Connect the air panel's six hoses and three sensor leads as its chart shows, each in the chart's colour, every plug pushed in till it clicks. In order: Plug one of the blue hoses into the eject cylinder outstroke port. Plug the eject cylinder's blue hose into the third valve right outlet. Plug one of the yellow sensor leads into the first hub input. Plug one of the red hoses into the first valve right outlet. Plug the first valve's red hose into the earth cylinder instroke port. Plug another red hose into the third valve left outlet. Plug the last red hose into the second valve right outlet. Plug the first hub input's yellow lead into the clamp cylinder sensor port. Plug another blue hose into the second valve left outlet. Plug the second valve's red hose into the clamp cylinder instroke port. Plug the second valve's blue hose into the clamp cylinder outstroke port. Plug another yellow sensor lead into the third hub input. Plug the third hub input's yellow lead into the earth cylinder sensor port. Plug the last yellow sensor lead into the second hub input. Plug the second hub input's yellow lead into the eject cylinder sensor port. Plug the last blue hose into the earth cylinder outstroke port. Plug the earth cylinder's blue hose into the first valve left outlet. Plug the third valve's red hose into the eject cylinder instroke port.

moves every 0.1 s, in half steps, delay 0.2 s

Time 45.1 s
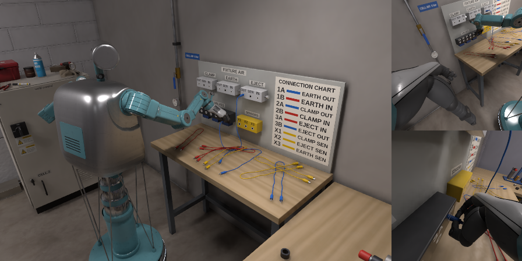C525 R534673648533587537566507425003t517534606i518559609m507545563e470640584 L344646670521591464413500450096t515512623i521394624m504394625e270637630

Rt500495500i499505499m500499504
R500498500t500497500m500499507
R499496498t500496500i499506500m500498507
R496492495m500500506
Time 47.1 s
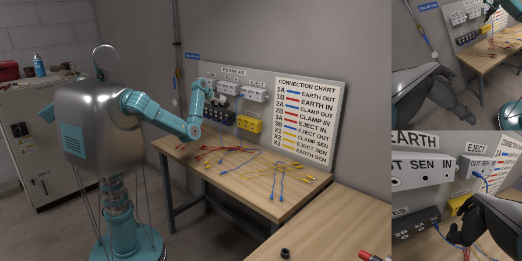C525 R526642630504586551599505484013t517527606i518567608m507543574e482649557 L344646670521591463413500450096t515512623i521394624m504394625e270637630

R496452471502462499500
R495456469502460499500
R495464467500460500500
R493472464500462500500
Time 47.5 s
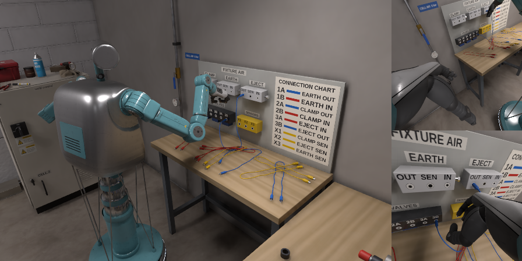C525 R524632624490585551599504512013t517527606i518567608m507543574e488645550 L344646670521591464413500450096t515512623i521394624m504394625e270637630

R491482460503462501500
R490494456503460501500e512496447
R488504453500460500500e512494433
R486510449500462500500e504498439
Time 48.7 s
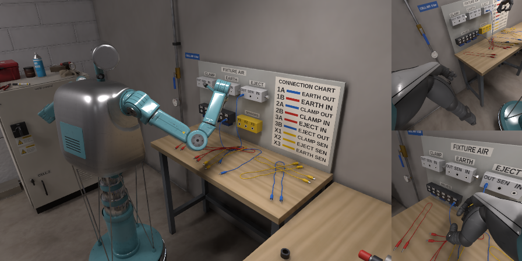C525 R515633594454584528556503583013t517527606i518567608m507543574e490642520 L344646670521591464413500450096t515512623i521394624m504394625e270637630

R492536466501460502500e501488471
R492542473501462502500e500490480
R492546477501462502500e502488484
R493550479500460500500e505486487
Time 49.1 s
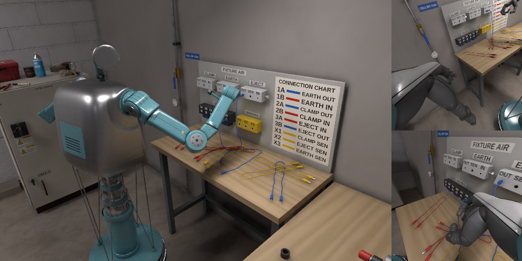C525 R513640586447584515530502595013t517527606i518567608m507543574e490640515 L344646670521591464413500450096t515512623i521394624m504394625e270637630

R493550479500460500500e508480488
R493550479501462502500e508482494
R493550479501462502500e510482498
R493552479500460500500e511486506
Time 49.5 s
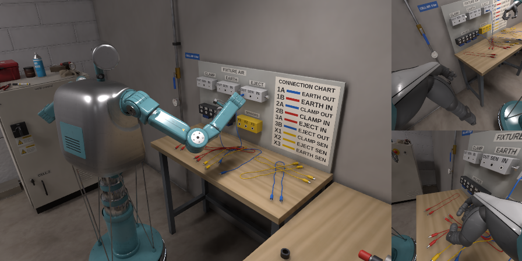C525 R511651581444583500502502600013t517527606i518567608m507543574e491637512 L344646670521591464413500450096t515512623i521394624m504394625e270637630

R494550481500460500500e513484510
R494550481500462500500e512482512
R493550479500462500500e513484514
R490552478501460502500e512486519
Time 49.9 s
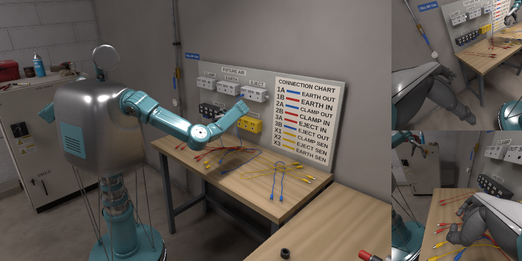C525 R510662576446583484474501596013t517527606i518567608m507543574e494633514 L344646670521591464413500450096t515512623i521394624m504394625e270637630

R491552480501460502500e512490523
R491550480500462500500e511492526
R491550480500462500500e509494526
R491550480498462501500e507498530
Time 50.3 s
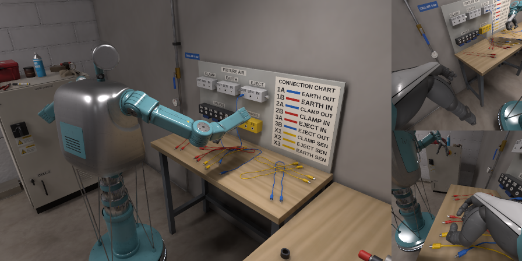C525 R508672571452582470447500585013t517527606i518567608m507543574e496631518 L344646670521591464413500450096t515512623i521394624m504394625e270637630

R492552482498466501500e502506530
R493554484500470500500e501510528
R494554487500476500500e500510524
R496554491500482500500e498514525
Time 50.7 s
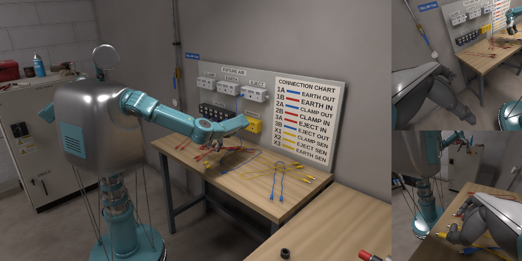C525 R507683567460582459428500569013t517527606i518567608m507543574e497632524 L344646670521591464413500450096t515512623i521394624m504394625e270637630

R498548496e494516522
R499540498500496500500
R499530498
R500520500
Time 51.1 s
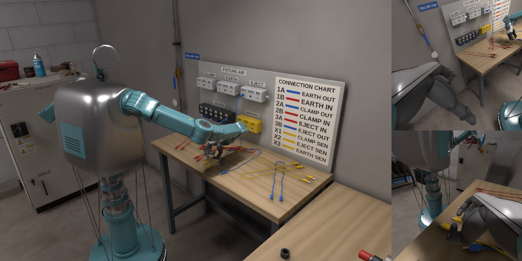C525 R507693565463581455423499563013t517527606i518567608m507543574e496635529 L344646670521591464413500450096t515512623i521394624m504394625e270637630

R500510500
hold
hold
hold
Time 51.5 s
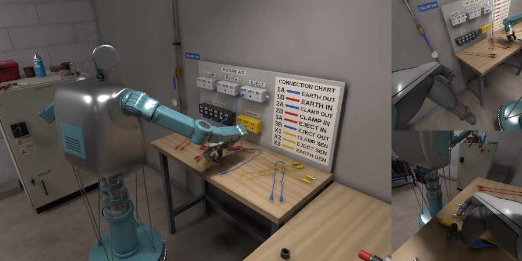C525 R506696565463582455422500563013t517527606i518567608m507543574e496636531 L344646670521591464413500450096t515512623i521394624m504394625e270637630

R493502494
R488506488
R480510478
R475512472501500497500
R475516472
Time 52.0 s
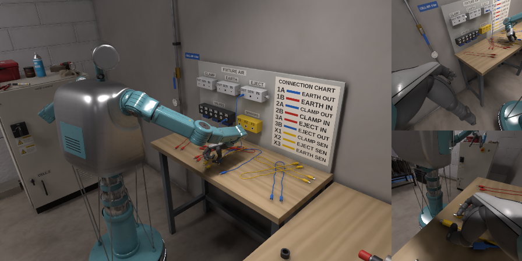C525 R505697563463582455422500563013t517527606i518567608m507543574e495636527 L344646670521591464413500450096t515512623i521394624m504394625e270637630

R480518478
R488524488
R497526497
R504522505
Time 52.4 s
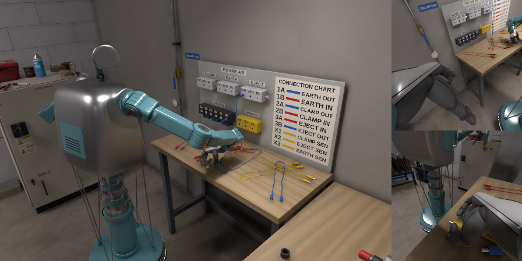C525 R500701558465582455422501563013t517527606i518567608m507543574e494636520 L344646670521591464413500450096t515512623i521394624m504394625e270637630

R512516512
R513516514m500501501
R510516513m500501502
hold
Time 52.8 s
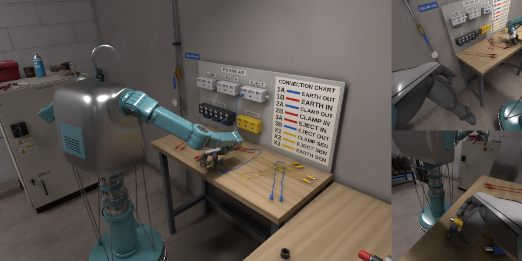C525 R501703559464583457422499563013t517527606i518567608m506543573e493638524 L343646670521591464413500450096t515512623i521394624m504394625e270637630

R504514505
hold
hold
R501506502497500499500t500499500i500501500m501501501
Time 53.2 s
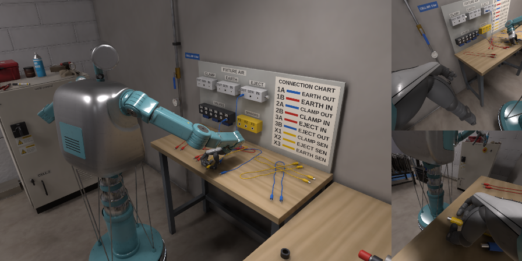C525 R502703560464583458422498562013t517527606i518567608m505543574e494638525 L343646670521591464413500450096t515512623i521394624m504394625e270637630

R500500500499500498500
R501498502
R500496500m501501501
R500490500
R501482502m501500500
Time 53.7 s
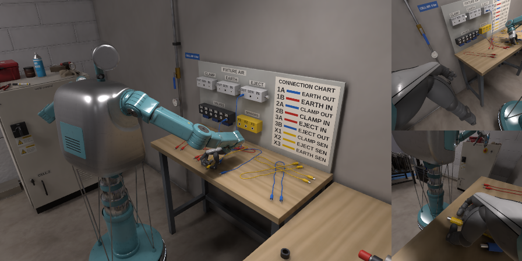C525 R502703561465584458422498562015t517526606i518568608m506544575e494638524 L344646670521591464413500450096t515512623i521394624m504394625e270637630

R509470511m500499499
R519460524
R533452540m499499499
R540452550
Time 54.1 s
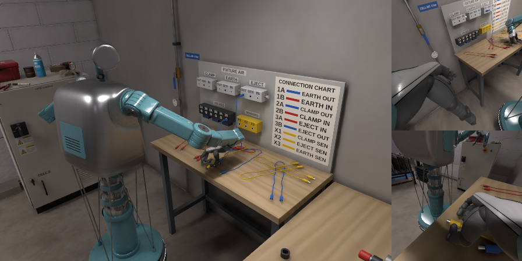C525 R503698562465583457422499562015t517526606i518568608m507544575e495636525 L344646670521591464413500450096t515512623i521394624m504394625e270637630

R534460544
R523472532
R512486517
hold
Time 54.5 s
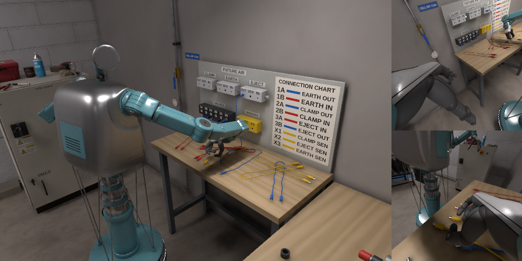C525 R510689571464583457422499562015t517526606i518568608m506543574e497633536 L344646670521591464413500450096t515512623i521394624m504394625e270637630

hold
hold
hold
R497498493e503494486
R491498484t500503499i500497499m500500499e504492474
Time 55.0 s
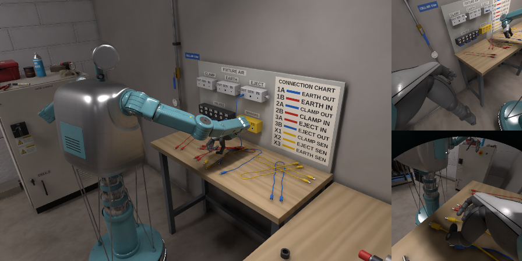C525 R511688572465583457422499562015t517526606i518568608m506543574e497633538 L344646670521591464413500450096t515512623i521394624m504394625e270637630

R487502480498500501500t500501500i500499500m500501500e503494468
R484508479t500503499i500497499m500500499e502496469
R484516479496500502500t500500501i500500501m500500501
R487522480
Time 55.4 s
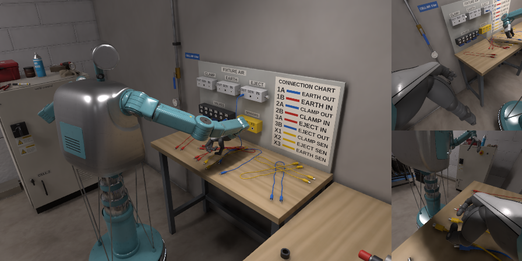C525 R509688569465583456422499562012t518528606i518566607m506544574e498632531 L344646670521591463413500450096t515512623i521394624m504394625e270637630

R489530485
R495530493
R499526498
R500518500
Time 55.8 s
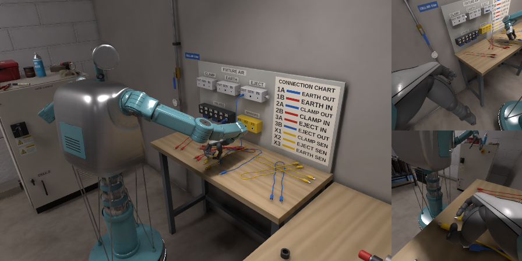C525 R506694566464582456422499562012t517528607i518566608m506543574e497634530 L344646670521591464413500450096t515512623i521394624m504394625e270637630

hold
hold
R500500500
hold
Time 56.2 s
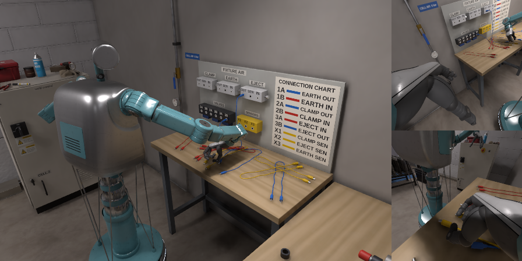C525 R506696565464582456422499562012t517528607i518566608m506543574e496635531 L344646670521591464413500450096t515512623i521394624m504394625e270637630

hold
R495504493
R490508487
R482512479
R478516475498498501500
R481522478
R489526485
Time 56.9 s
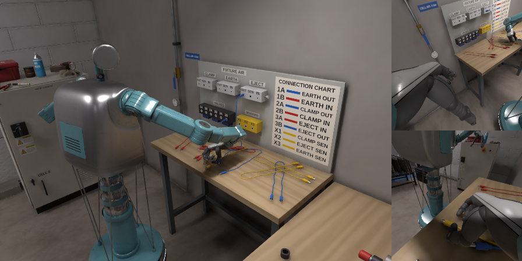C525 R504698562464582455421500562012t517528607i518566608m506543574e495635525 L344646670521591464413500450096t515512623i521394624m504394625e270637630

R496526495
R501524502
R505516507
R506510508
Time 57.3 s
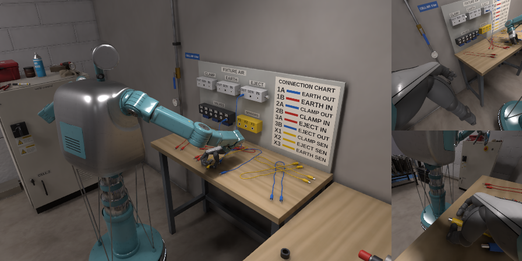C525 R502703560464582455421500561012t517528607i518566608m506543574e494637526 L344646670521591464413500450096t515512623i521394624m504394625e270637630

R504506505
R503506501499500498500
Rt498499500i499501500
hold
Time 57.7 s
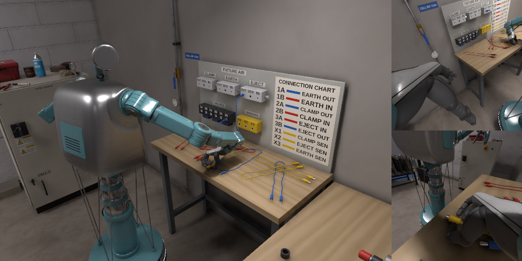C525 R502704561464582455421500561012t519528607i518566608m506543574e494638528 L344646670521591464413500450096t515512623i521394624m504394625e270637630

hold
Rt498499500
Rt499503500i500498501
Rt499504500i500496501
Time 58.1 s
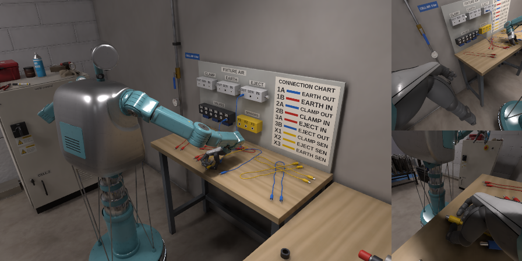C525 R502704561465582454421500561012t518528606i518566607m506543574e494638528 L344646670521591464413500450096t515512623i521394624m504394625e270637630

hold
Rt499504500i500495500
R502506499i500495500
hold
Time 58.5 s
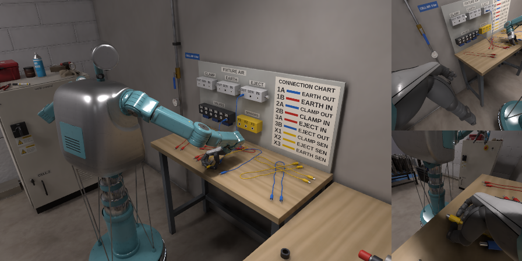C525 R502704561465582455421500561008t518530606i518563608m506543574e494638528 L344646670521591464413500450096t515512623i521394624m504394625e270637630

Rt499497500i500496500
Rt499500500i500499500
Rt500503498i501497498m500500497
Rt500508497i501494497
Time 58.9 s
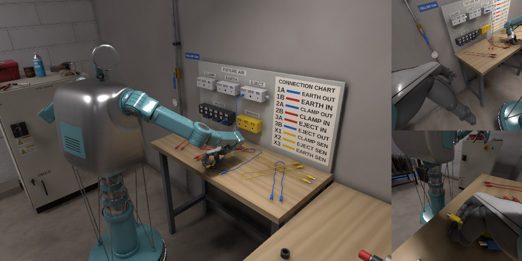C525 R502704561465582455421500561005t518531606i518559607m506543574e494638528 L344646670521591464413500450096t515512623i521394624m504394625e270637630

Rm500500497
Rt500507498i501493498m500500497
Rm500500497
Rt500507497i501493497m500500497
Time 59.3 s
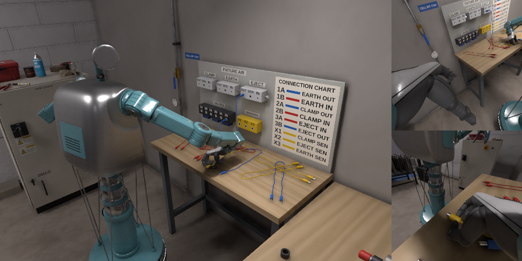C525 R503705561465582454421500561003t518533605i518559606m506544571e494638528 L344646670521591464413500450096t515512623i521394624m504394625e270637630

Rt500507497m500500497
hold
Rt501508497i502491497m500500497
Rm500500497e494510501
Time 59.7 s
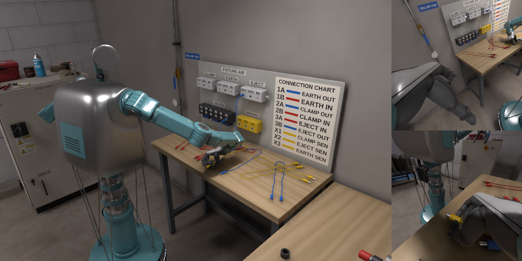C525 R503705561465582455421500561002t518534605i518558607m506544567e494638528 L344646670521591464413500450096t515512623i521394624m504394625e270637630

Rm500500497e489518500
Ri501491496m500501498e487522501
Re487520501
R499502498
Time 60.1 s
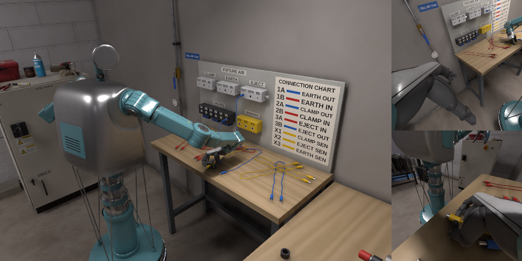C525 R503705561465582455421500562002t518534605i520558608m506544564e493640528 L344646670521591464413500450096t515512623i521394624m504394625e270637630

R499498498
R498490496
R498480496500498500500e497500488
R498468496t501504499i500494497m500500499
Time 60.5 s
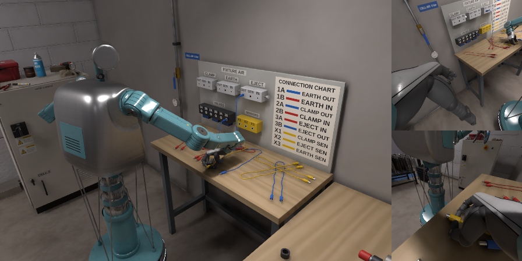C525 R503704561465582454421500561002t518534606i519558608m506545563e492641527 L344646670521591464413500450096t515512623i521394624m504394625e270637630

R500460496t501502499i500496497
R502456484
R501454473
R503458457
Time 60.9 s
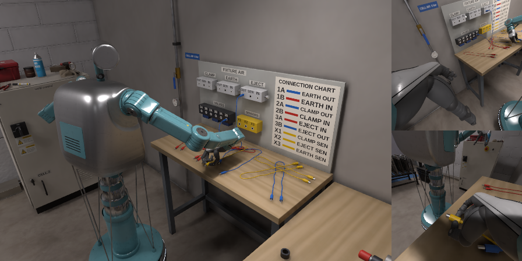C525 R503697560466582454420500561003t518534606i518559608m506545562e492640523 L344646670521591464413500450096t515512623i521394624m504394625e270637630

R505464446
R505470437501502502500
R504474435
R506476443498508501500
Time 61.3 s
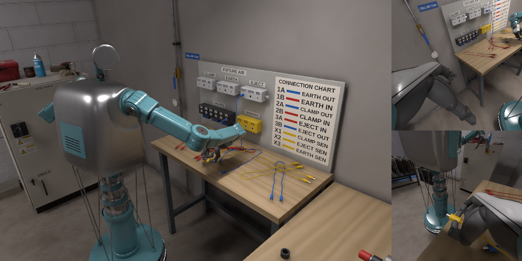C525 R503689551466582454421500561003t518534606i518559608m506545562e493633511 L344646670521591464413500450096t515512623i521394624m504394625e270637630

R507480456498514501500
R506482473497520503500
R507484490497526503500
R510484507497532503500
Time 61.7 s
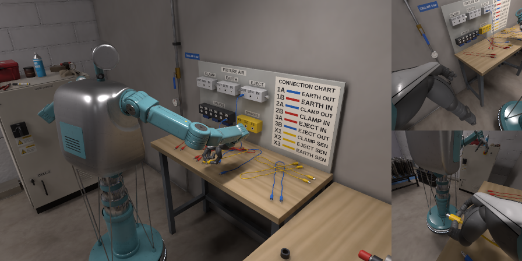C525 R504684540462582457425500566003t518534606i518559607m506545562e492626503 L344646670521591464413500450096t515512623i521394624m504394625e270637630

R509484516497536503500
R508486523495536504500
R508486523495538504500
R510486522497538503500
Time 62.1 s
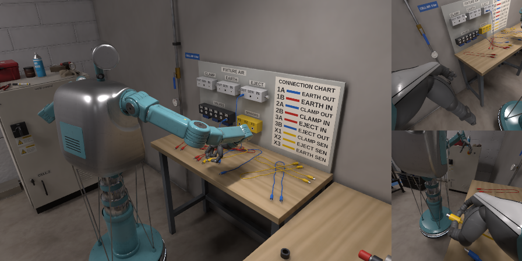C525 R505681542450580465443500582003t518534606i518559607m506545562e492624500 L344646670521591464413500450096t515512623i521394624m504394625e270637630

R510486522498538505500
R508486523500538504500
R508486523500538504500e500464480
R507486521500538504500e499456478
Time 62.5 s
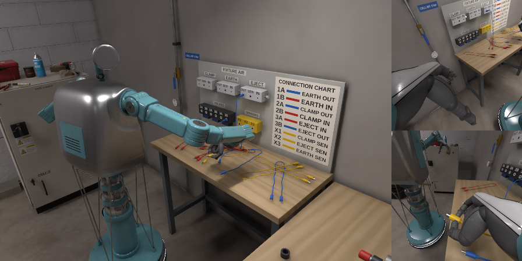C525 R507678547440577478467501594003t518534606i518559607m506545562e491620497 L344646670521591464413500450096t515512623i521394624m504394625e270637630

R507488521498538505500t500504498i501495497e495464478
R506488524498538505500t500503499i501495498e484490474
R506486524500538504500
R507486521500538504500
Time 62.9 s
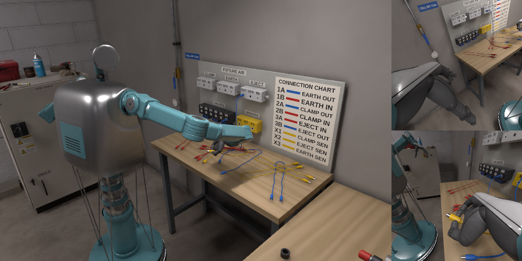C525 R508675552434575495494501600003t518534606i518559607m506545562e490614493 L344646670521591464413500450096t515512623i521394624m504394625e270637630

R506486519500538504500
R507486521502538504500
R505486522502538504500
R505486522502538505500
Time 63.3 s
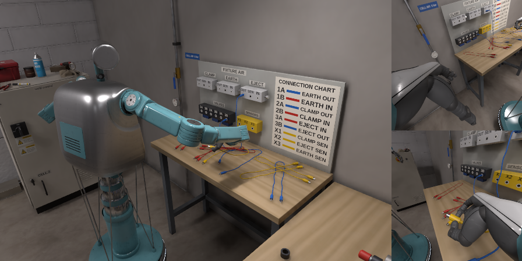C525 R509671558432572513521502598003t518533606i518559608m506545562e484618486 L344646670521591464413500450096t515512623i521394624m504394625e270637630

R504486520502538505500e468510472
R504486520502538505500e468504472
R503486523502538504500
R503486523502538504500
